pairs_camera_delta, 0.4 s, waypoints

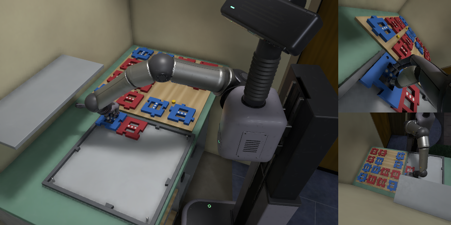R -250 22 1139, -6 70 71, 41 -63 66, 12, tips 12 26 104, 20 50 105, 5 50 105, -8 36 47. Base. Camera 1655, 0 -73 -69

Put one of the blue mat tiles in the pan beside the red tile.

position x=+0 y=+3 z=+3 grip=-11 thumb thumb_x=+1 thumb_y=+9 thumb_z=-2 index index_x=+0 index_y=-4 index_z=-1 middle middle_x=+0 middle_y=-5 middle_z=-2 ring ring_x=+0 ring_y=+0 ring_z=+0
